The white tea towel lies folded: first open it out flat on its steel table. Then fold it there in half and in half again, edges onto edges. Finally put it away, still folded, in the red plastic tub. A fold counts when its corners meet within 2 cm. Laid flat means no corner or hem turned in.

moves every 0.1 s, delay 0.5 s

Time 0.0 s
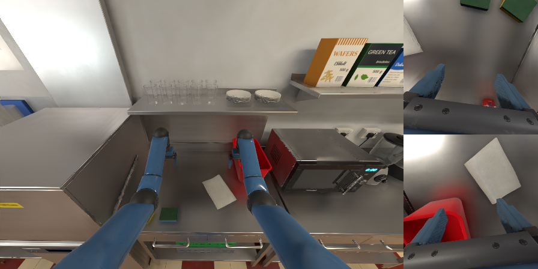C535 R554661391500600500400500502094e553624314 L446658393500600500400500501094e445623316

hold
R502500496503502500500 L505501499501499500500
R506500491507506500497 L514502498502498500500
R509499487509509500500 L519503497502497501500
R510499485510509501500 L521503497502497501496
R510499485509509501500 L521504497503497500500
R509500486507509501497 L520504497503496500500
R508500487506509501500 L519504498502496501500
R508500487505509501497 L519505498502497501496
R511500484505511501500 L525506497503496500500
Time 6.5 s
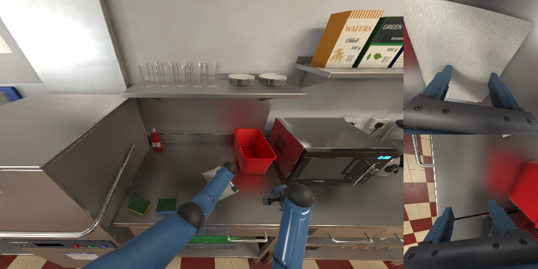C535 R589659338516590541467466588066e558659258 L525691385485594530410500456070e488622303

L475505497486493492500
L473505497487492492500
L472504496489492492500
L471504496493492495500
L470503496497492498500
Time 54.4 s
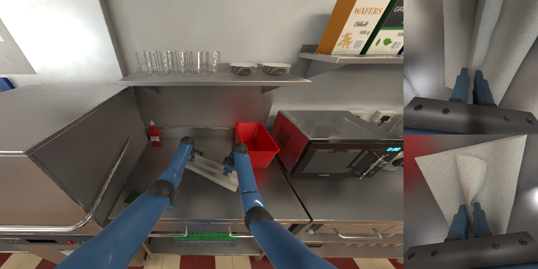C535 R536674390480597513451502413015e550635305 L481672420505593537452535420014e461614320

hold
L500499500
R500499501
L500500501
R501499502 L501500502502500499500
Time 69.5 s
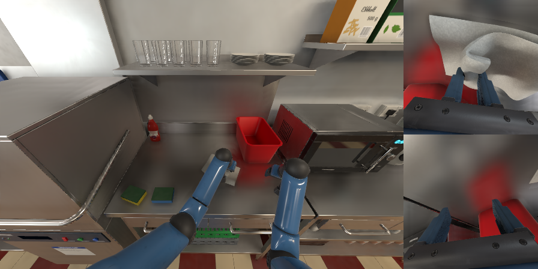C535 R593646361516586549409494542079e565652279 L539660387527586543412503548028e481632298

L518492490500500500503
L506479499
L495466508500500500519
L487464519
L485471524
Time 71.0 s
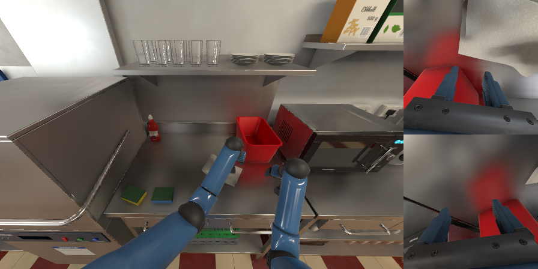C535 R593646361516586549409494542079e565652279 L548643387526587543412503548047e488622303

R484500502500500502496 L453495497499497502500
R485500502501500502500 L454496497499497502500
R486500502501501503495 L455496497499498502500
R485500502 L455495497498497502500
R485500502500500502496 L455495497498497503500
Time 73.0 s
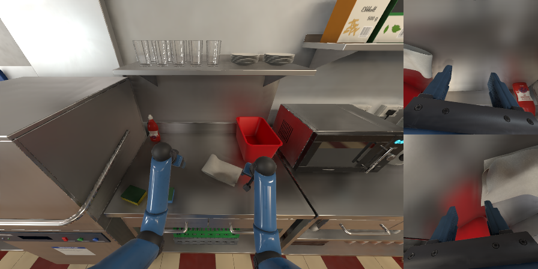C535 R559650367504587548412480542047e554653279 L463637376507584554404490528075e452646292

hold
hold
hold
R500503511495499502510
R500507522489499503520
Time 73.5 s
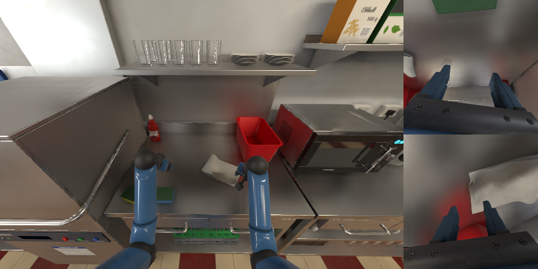C535 R552651367501588547412478542047e552652280 L449636372503581559403487523075e446650286

R501508527487499504500
R500509527488499504523
R500508526488500504500
R500508524488500504505
R500509519490499504500
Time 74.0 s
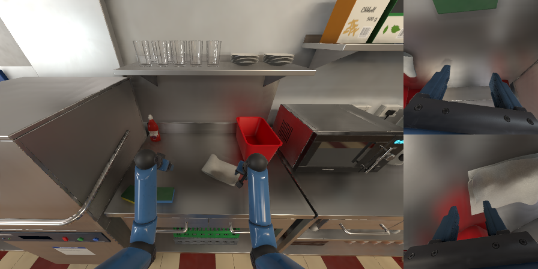C535 R552652371499591542412479543048e552651283 L449636373503581559404487523075e446650287

R500511514493499503500
R501514508
R500514503
R497509501500500500500 L500499499
R493502503
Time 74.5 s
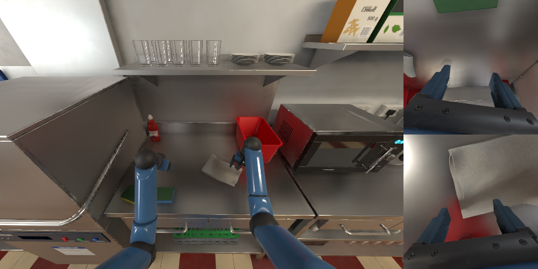C535 R552658385491598519413483547082e554638302 L450636372503581559404487523075e446650287

R491500504
R492500504
R493500504
R494499503
R500497498502500499500
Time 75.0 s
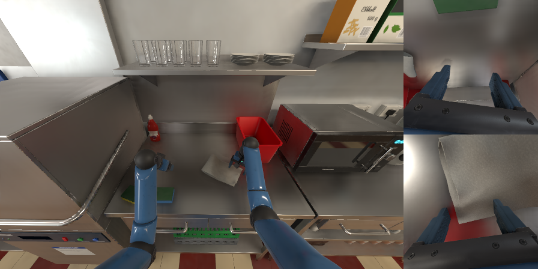C535 R552664389489598514413484547082e555634306 L449636372503581559404487523075e446650287

R505494492503501498500
R502491487505501494500
R495490483508501490497
R491489482510501489500
R492489484509501490500
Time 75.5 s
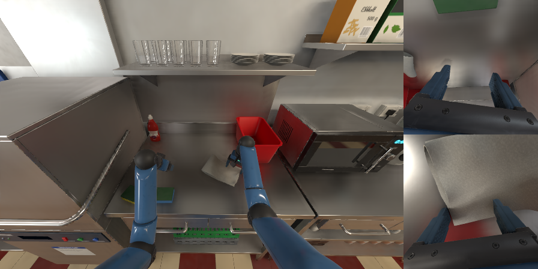C535 R548664390489598514413484547082e553633307 L449636372503581558404487523075e446650287

R495494490505501494500
R499499497
hold
hold
hold
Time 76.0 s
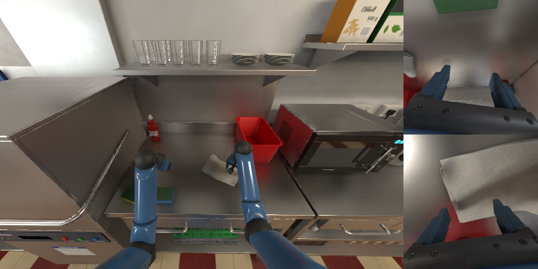C535 R547658382504596528412490547079e549641298 L450636372503581558404487523075e446650287

hold
hold
hold
R506502509498500502500
R511505518496500505500
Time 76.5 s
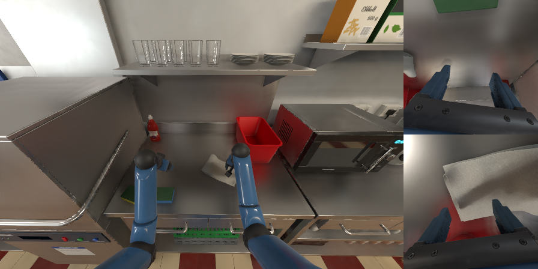C535 R546658381508595531412492547079e547643295 L449636372503581558404487523075e446650286

R512506522496499507500
R511507519496499507500
R507509512497500504500
R502511506
R496507504
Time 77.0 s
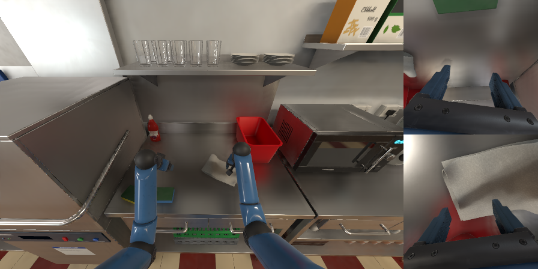C535 R548658384506596529412491547079e548642297 L450636372503581559404487523075e446650287

R491502504
R491499504
R494499503
R495499503
R496498501
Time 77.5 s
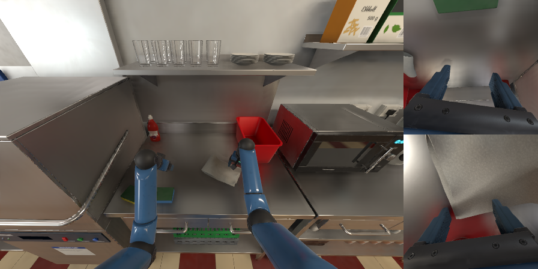C535 R551664391498597523413487547079e552636303 L449636372503581558404487523075e446650286

R503496494
R508494486501500498500
R500490474504500494500
R489488466505501491500
R490492476503501493500
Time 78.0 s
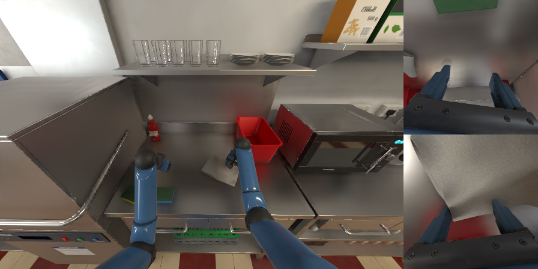C535 R547664393498597523413487547079e550635305 L449636372503581558404487523075e446650286

R496497491
hold
hold
hold
hold
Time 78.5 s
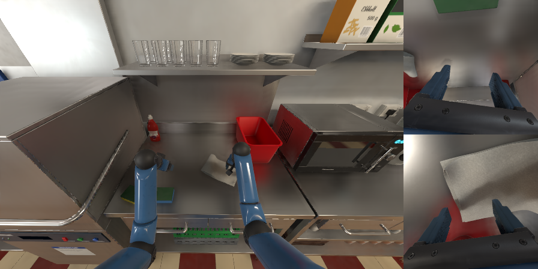C535 R546659381507595529412492547079e548642297 L449636372503581558404487523075e446650287

hold
hold
R500499500 L500500500
hold
hold
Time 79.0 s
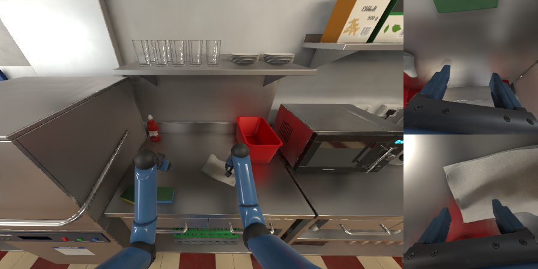C535 R546659381508595529412493547079e547643295 L449636372503581558404487523075e446650286

hold
R492497492504500498481
R484495484507500497463
R481496482506500496500
R484498485504501496500
R490505490500501498500
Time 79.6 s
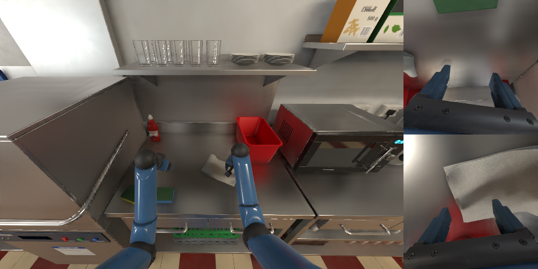C535 R546659381508595529412493547079e547643295 L449636372503581558404487523075e446650286

R496512495495500499500
R498516497492500499500
R498515498493500499500
R499509498496500500500
R500500499500500500500
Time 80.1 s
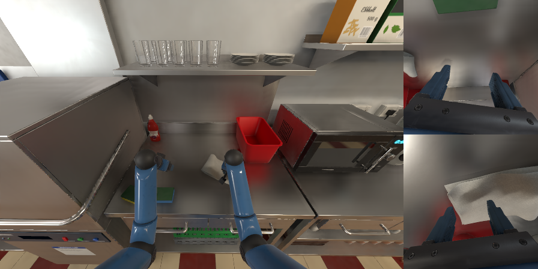C535 R539657374514592537412494547053e543648288 L450636372503581559404487523075e446650287

R500488499505500501500
R501480501508500501515
R507483507506500502500
R513491513502499503538
R519498519497499504500
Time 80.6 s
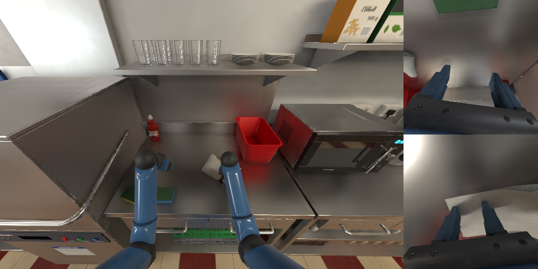C535 R537664372515595527412500548042e542648288 L450636372503581558404487523075e446650286

R521502521495500504500
R513502513496500503500
R504500503
hold
hold
